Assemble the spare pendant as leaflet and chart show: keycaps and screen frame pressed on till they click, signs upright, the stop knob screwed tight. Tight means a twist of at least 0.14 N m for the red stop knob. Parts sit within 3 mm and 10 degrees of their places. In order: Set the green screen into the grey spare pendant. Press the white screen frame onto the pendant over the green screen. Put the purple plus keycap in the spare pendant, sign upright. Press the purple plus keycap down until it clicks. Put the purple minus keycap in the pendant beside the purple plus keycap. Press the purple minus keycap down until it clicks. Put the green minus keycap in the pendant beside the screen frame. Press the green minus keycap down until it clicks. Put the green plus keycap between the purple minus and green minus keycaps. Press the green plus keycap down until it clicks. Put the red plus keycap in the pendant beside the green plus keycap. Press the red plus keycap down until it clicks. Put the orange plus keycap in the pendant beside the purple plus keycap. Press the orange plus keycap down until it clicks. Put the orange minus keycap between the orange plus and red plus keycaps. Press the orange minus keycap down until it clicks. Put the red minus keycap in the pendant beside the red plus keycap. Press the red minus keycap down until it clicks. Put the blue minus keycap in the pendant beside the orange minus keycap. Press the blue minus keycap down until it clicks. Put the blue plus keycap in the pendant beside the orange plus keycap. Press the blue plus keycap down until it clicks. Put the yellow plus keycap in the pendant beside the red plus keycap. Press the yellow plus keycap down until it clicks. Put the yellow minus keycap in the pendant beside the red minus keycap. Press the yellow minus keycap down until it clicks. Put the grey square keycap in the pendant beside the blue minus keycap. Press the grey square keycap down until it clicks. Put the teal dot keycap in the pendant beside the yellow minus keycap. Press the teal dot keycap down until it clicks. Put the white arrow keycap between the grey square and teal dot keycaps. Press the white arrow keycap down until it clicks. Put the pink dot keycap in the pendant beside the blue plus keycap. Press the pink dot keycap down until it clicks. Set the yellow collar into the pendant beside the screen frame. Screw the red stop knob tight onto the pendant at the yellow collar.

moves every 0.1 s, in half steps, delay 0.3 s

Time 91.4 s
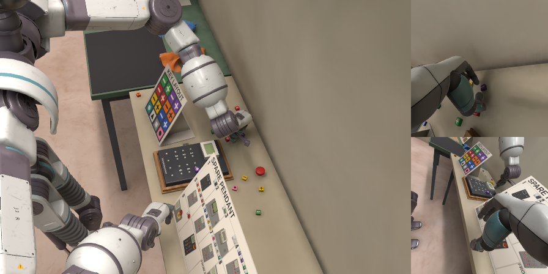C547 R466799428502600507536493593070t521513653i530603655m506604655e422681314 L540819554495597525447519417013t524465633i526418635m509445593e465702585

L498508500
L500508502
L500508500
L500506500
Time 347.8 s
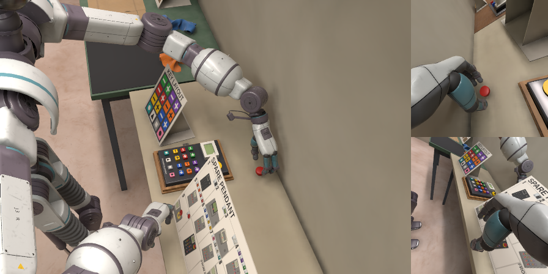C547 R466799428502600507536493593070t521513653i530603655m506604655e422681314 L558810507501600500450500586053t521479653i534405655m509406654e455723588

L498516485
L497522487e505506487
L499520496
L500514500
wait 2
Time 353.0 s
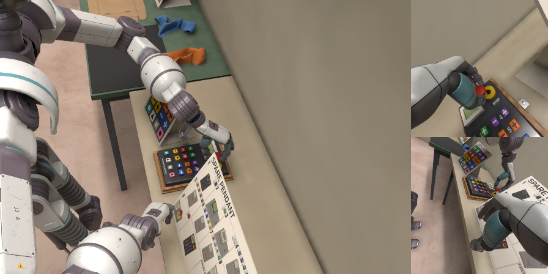C547 R466799428502600507536493593070t521513653i530603655m506604655e422681315 L515801507500600500400500499026t521466653i534419654m509419654e428741606

L500502502
L501506502
L504508501
L504506501
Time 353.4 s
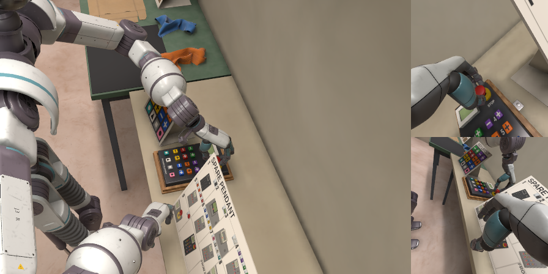C547 R466799428502600507536493593070t521513653i530603655m506604655e422681314 L515801505500600500400500499026t521466653i534419654m509419654e429742604

L502506500
L500506500
hold
hold
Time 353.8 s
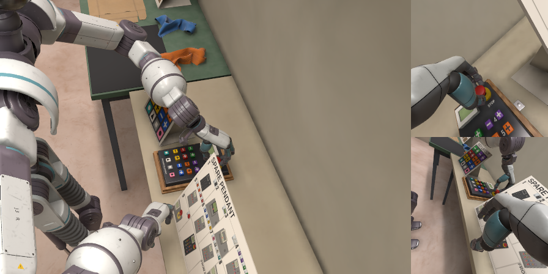C547 R466799428502600507536493593070t521513653i530603655m506604655e422681314 L515802505500600500400500499026t521466653i534419654m509419654e428742604

hold
L500504500
L500508500
hold
hold
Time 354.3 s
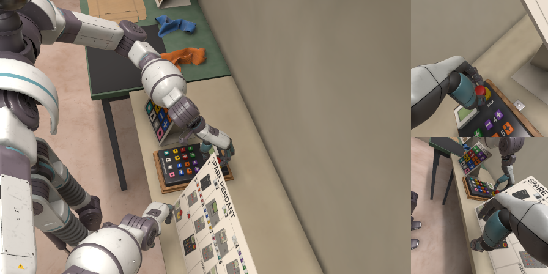C547 R466799428502600507536493593070t521513653i530603655m506604655e422681314 L515803505500600500400500499026t521466653i534419654m509419654e428742604

L500502500500514500500t501488497i499506498m500506498e500484515
L500502500500530500500t500496499i500502499m500502499
L500502502500538500500t500501500i500499500m500499500
L500502502498536500500
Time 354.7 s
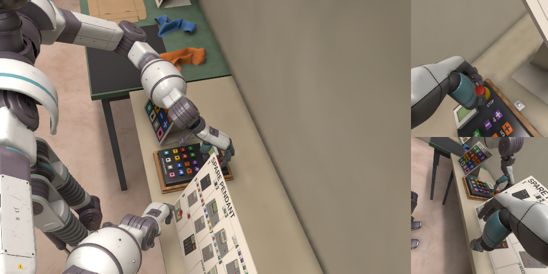C547 R466799428502600507536493593070t521513653i530603655m506604655e422681314 L515804505500600500400500500026t521466653i534420654m508419654e428742605

L500502502498536500500t500501500i500499500m500499500
L501502502500538502500i500499500m500499500
L501500502500538502500t500503500i500497500m500497500e511460521
L502500500498534501500t500507500i500492500m500492500
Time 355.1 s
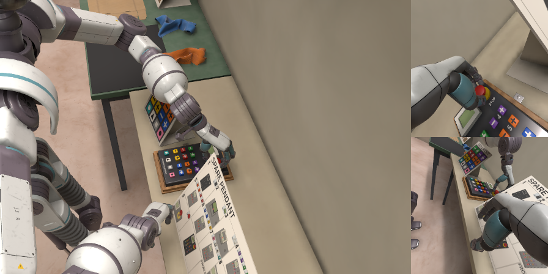C547 R466799428502600507536493593070t521513653i530603655m506604655e422681314 L515804505501600500403501525029t521468653i534418655m508418654e428736610

L510498494498522500500t500508500i500491500m500492500
L520498493t500505500i500494500
L534500502i500498500
L544500515
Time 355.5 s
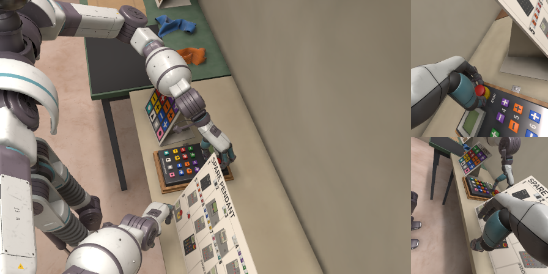C547 R466799428502600507536493593070t521513653i530603655m506604655e422681314 L515804505500600500413500548039t521472653i534412655m508412654e430730612

L550500506t499496500i500501500e526486486
L549500486t500493500m501500500
L535500461t501492500
L512500445t504491500
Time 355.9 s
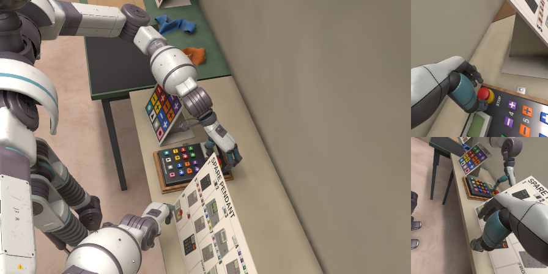C547 R466799428502600507536493593070t521513653i530603655m506604655e422681314 L522804506500600500413500550052t521481653i534408655m508409654e434728610

L483498446
L461500459t508497500
L447502489t507503501
L449504516t505507501
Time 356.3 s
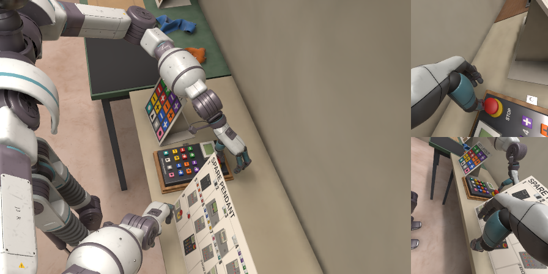C547 R466799428502600507536493593070t521513653i530603655m506604655e422681314 L528804499500600500414500550042t517471653i534409655m509409654e439729604

L465502541t501508501e468490537
L487502550t497508501
L514500551t494508500
L535504540t491505500
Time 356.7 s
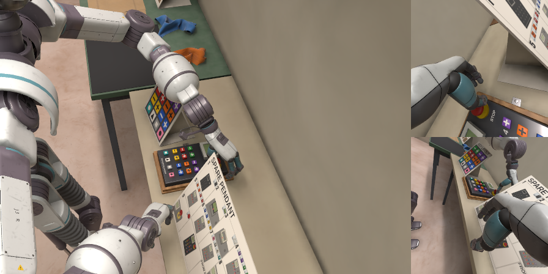C547 R465799428502600507536493593070t521513653i530603655m506604655e422681314 L518804497500600500413500550039t528469653i534409655m509409654e434731608

L551502517t490500499
L554502491t492494499
L540500465t496492499
L517500449t500492500
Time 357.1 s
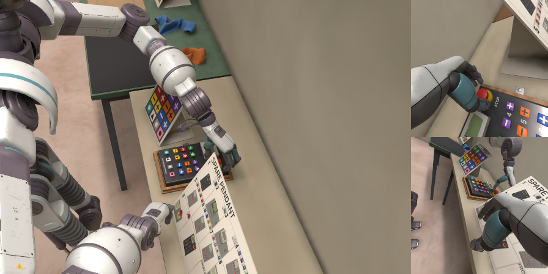C547 R465799428502600507536493593070t521513653i530603655m506604655e422681314 L520804505500600500413500550053t526483654i534409655m509409654e432728611

L488498450t504493500
L463500458t507495501e503514488
L449502483t509500501
L445504507t509507502
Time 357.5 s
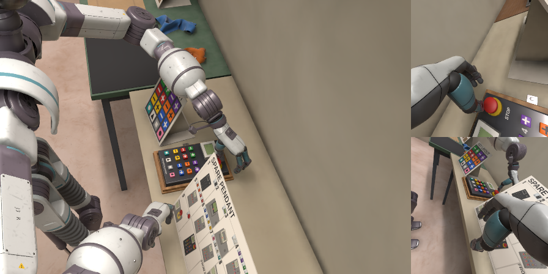C547 R466799428502600507536493593070t521513653i530603655m506604655e422681315 L528804500500600500414500550046t513475652i534409655m509409654e439730604

L458504535t506510502
L479504550t500513502
L509504554t496511501
L531504547t492509500
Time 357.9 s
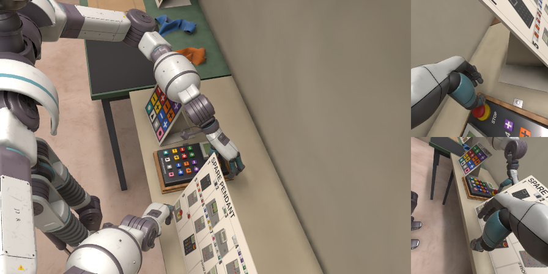C547 R466799428502600507536493593070t521513653i530603655m506604655e422681314 L519804496500600500414500550037t526466652i534409655m509409654e435731607

L550502523t491502499
L555500495t492497499e532488479
L541500467t495494499e537496466
L520500453t499492500
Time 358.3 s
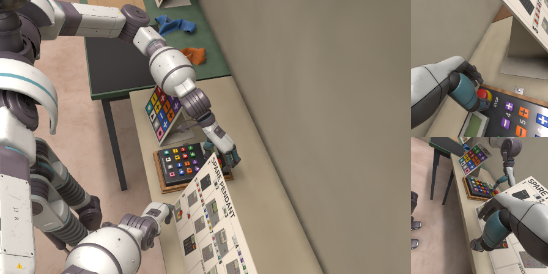C547 R465799429503600507536493593070t521513653i530603655m506604655e423681315 L521805506500600500413500550054t525483654i534409655m509409654e433729611

L492500449t503491500
L469500453t508492501
L451502475t511497501
L442504500t511505502
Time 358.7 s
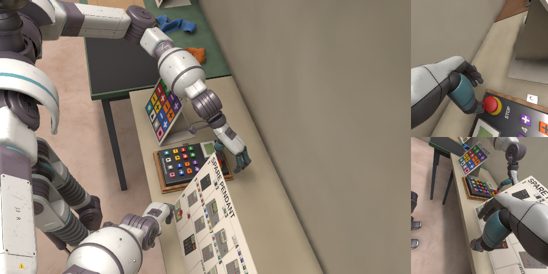C547 R466799428502600507536493593070t521513653i530603655m506604655e422681315 L528805500500600500414500550049t512478652i534409655m509409654e439729605

L453504530t507510502
L471504548t502512502e467488539
L484502554t498511501
L490502547t493509500
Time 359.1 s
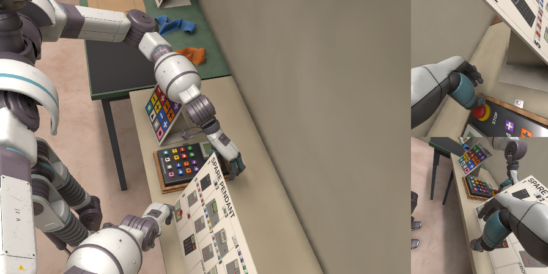C547 R466800428502600507536493593070t521513653i530603655m506604655e422681314 L519805496500600500414500550037t526466652i534409655m509409654e435731607

L490504522t494504500
L493502502t496498499
L495500495
Lt499496500
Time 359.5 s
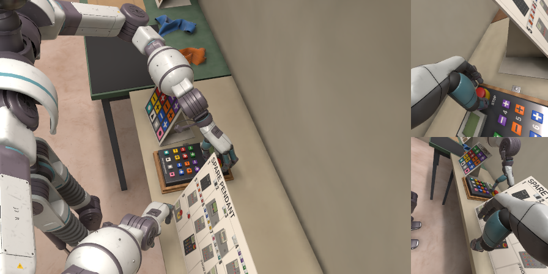C547 R466799429502600507536493593070t521513653i530603655m506604655e422681315 L516805506500600500413501550050t525479654i534409655m509409654e430729613

hold
hold
hold
hold
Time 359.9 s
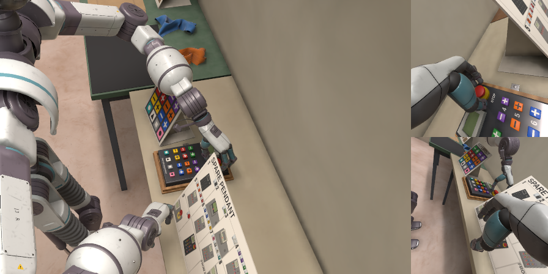C547 R466799428502600507536493593070t521513653i530603655m506604655e422681314 L515805505500600500413500550047t522476653i534409655m509409654e430729613

hold
L509500496
L518500494
L526500504
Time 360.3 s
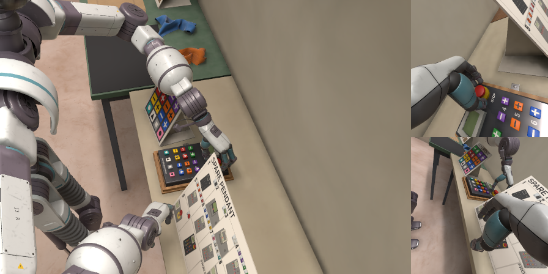C547 R466799428502600507536493593070t521513653i530603655m506604655e422681314 L515805505500600500413500550046t521475654i534409655m509409654e430729613

L531500516
L537500516
L540500504t499496499
L536500486t500495499
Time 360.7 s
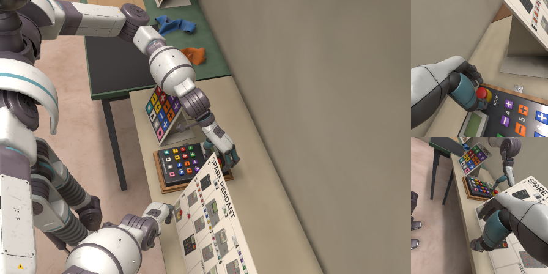C547 R466799428502600507536493593070t521513653i530603655m506604655e422681314 L519805506500600500413500550049t522479654i534409655m509409654e432728612

L533500475t501495499
L530500470e530500470
L527500476t503496499
L506500508
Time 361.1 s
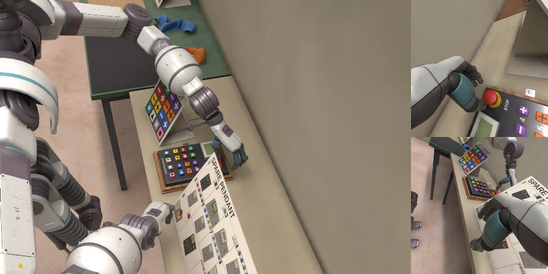C547 R466799428502600507536493593070t521513653i530603655m506604655e422681315 L527805505500600500413500550047t519477653i534409655m509409654e436728608

L482500541t501500500
L457498549t500502501
L441500530
L435502498t500502501e469506523
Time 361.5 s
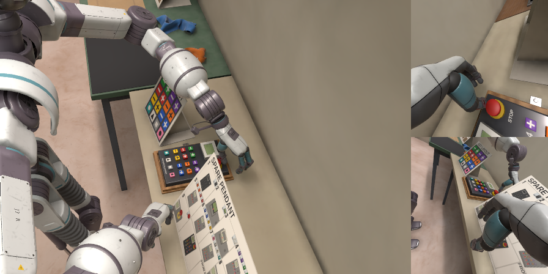C547 R466799428502600507536493593070t521513653i530603655m506604655e422681314 L529805505500600500413500550043t522473652i534409655m509409654e437727608

L442502475
L465500475t500501500
hold
hold
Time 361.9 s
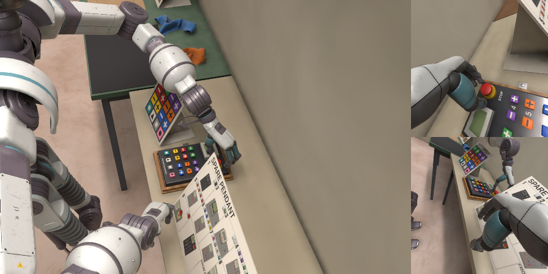C547 R465799428502600507536493593070t521513653i530603655m506604655e422681315 L517805507501600500413501550046t521475653i534409655m509409654e430728614

hold
hold
hold
hold
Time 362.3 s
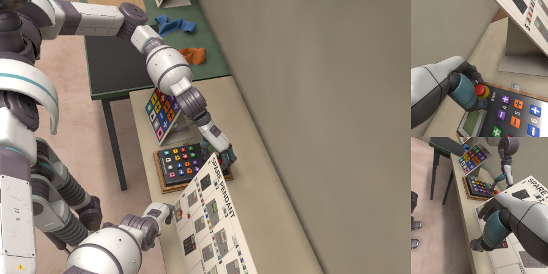C547 R466799428502600507536493593070t521513653i530603655m506604655e422681314 L515805506500600500413500550046t521475653i534409655m509409654e430729613

hold
hold
hold
L499498496500468500500
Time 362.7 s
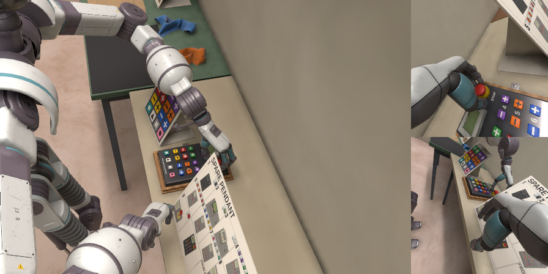C547 R466799428502600507536493593070t521513653i530603655m506604655e422681314 L515805506500600500413500550046t521475653i534409655m509409654e430729613

L500498492500436500500t500495500i499502500m499502500
L498500491500420500500t500498500i500501500m500501500e494572449
L501498496502418499500t500497500i500502500m500501500e504562441
L502498499502416499500t501491498i500505499m500504499
L500500498502422499500t500501500i500501500m500501500
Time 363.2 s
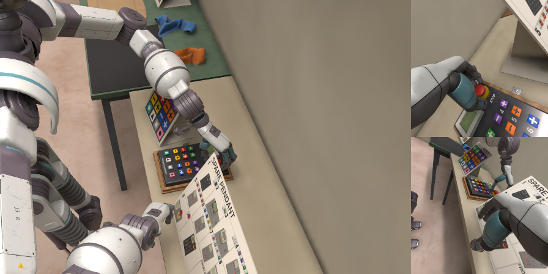C547 R466799428502600507536493593070t521513653i530603655m506604655e422681314 L515805505499600499403500524043t521473653i534410655m509409654e428739608

L500500498502450499500t500502500e513534450
L500500498504480499500
hold
hold
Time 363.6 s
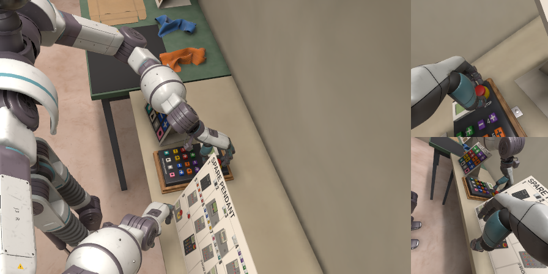C547 R466799428502600507536493593070t521513653i530603655m506604655e422681315 L515805504500600498405500470036t522469653i534413654m509412654e429749596

L500500502500500500500
L500500500
Lt500497500i500503500m500503500
L500502500t500494500i500505500m500506500
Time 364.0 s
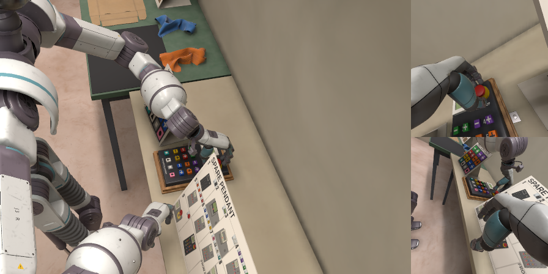C547 R466799428502600507536493593070t521513653i530603655m506604655e422681314 L515805505500600500406500466040t521472653i534412655m509411654e430749595

L500502500t500496500m500504500
Lt500497500i500505500m500504500
Lt500497500i500505500m500499500
Li500501500m500499500
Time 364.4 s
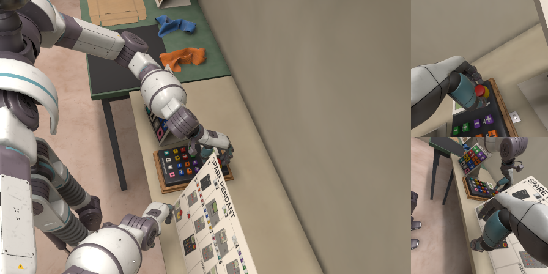C547 R466799428502600507536493593070t521513653i530603655m506604655e422681314 L515805504501600499406500466033t522469653i534415655m509415654e430749595

L498502500500506500500t499500500i500499500
L498500500500520500500t500493499i499505499m500505499
L500500502500530500500t501483495i498511497m499510497
L500500502500534500500t502476493i498515496m499513496
L500500502500534500500
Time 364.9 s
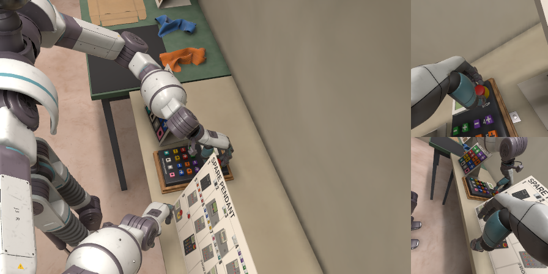C547 R466799428502600507536493593070t521513653i530603655m506604655e422681314 L515805504501600500405500469031t521467653i534417655m509414654e429748597

L502500500498534500500t502477493i498514496m500512496e498472532
L502500500498534501500
L500500502498534501500
L500500500500532500500
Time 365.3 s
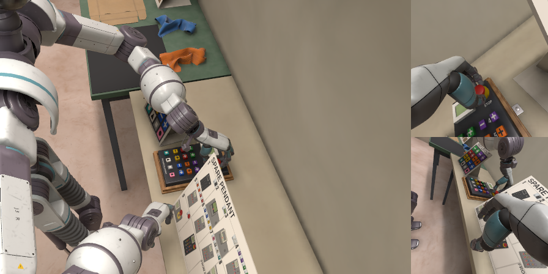C547 R466799428502600507536493593070t521513653i530603655m506604655e422681314 L515805505501600501400501492026t522464653i534419655m509417654e428744603

L500500500500532500500
L502500500498534500500
L502500500498534501500t501483495i499510497m500508497e504466524
L501500502498534501500t501481494
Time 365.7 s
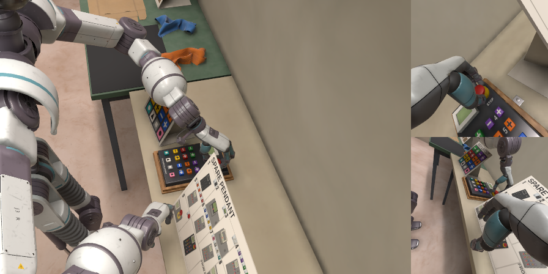C547 R466799428502600507536493593070t521513653i530603655m506604655e422681314 L515805505500600501401500516026t522465653i533419655m509418654e428739608

L502500500500534500500t501479494i499512497m500510497
L500500500500534500500t501476492m499511496
L500500500498534500500
L502500500498526501500t501479494i498511497m499510497
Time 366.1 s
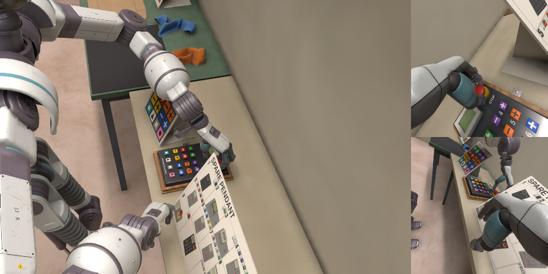C547 R466799428502600507536493593070t521513653i530603655m506604655e422681314 L515805505500600500408500539026t522465653i534419654m509418654e429732612

Lt501482495i498509497m500508497
Lt501480494i498510497m500509497
L500500500500500500500t500483496i499508498m500507498
hold
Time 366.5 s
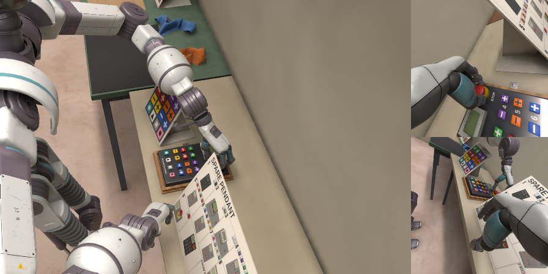C547 R466799428502600507536493593070t521513653i530603655m506604655e422681314 L515805505500600500418500557026t521465653i534420655m508418654e431727613

hold
Lt500492498i499504499m500504499
L500498500t500500499i499500500m500501500
Lt500501500m500500499
Li500499500m500499500
Lt500501500
L500500500500494500500i500499500m500499500
